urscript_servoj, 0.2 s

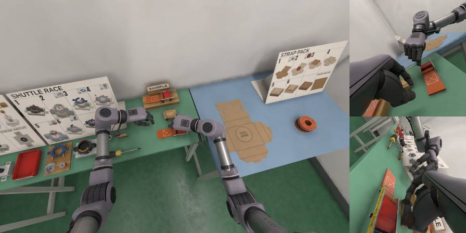R joints 7 4 91 -127 63 85, 522 -77 49, 53 14 -84, 17 95 26, 3, tips 15 33 108, 22 57 110, 5 45 63, -12 42 56, -28 39 51. L joints 30 5 60 -115 87 98, 543 62 74, -3 -40 -92, -18 90 -39, 4, tips 15 -33 125, 22 -60 125, 5 -43 74, -11 -40 66, -27 -38 60. Torso joints 498. Base. Head -11 63. Camera 222 -12 742, 45 -9 -89, -19 -98 0
servoj([0.1160, 0.0654, 1.5913, -2.2106, 1.1016, 1.4810]) # right
rq_move(248) # right
set_thumb([0.015, 0.033, 0.108]) # right
set_index([0.022, 0.057, 0.110]) # right
set_middle([0.005, 0.045, 0.063]) # right
set_ring([-0.012, 0.042, 0.056]) # right
set_little([-0.028, 0.039, 0.051]) # right
servoj([0.5156, 0.0852, 1.0495, -2.0156, 1.5256, 1.7080]) # left
rq_move(245) # left
set_thumb([0.015, -0.033, 0.125]) # left
set_index([0.022, -0.060, 0.125]) # left
set_middle([0.005, -0.043, 0.074]) # left
set_ring([-0.011, -0.040, 0.066]) # left
set_little([-0.027, -0.038, 0.060]) # left
set_torso([0.498])
set_base([0.000, 0.000, 0.0000])
set_head([-0.1888, 1.0988])

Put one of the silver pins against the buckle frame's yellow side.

servoj([-0.0406, 0.0462, 1.7942, -2.2950, 1.1189, 1.5191]) # right
rq_move(255) # right
set_thumb([0.017, 0.039, 0.106]) # right
set_index([0.022, 0.051, 0.107]) # right
set_ring([-0.011, 0.041, 0.057]) # right
set_little([-0.027, 0.039, 0.052]) # right
servoj([0.5214, 0.0468, 1.0448, -2.0500, 1.5082, 1.7168]) # left
rq_move(246) # left
set_index([0.021, -0.060, 0.125]) # left
set_middle([0.005, -0.043, 0.075]) # left
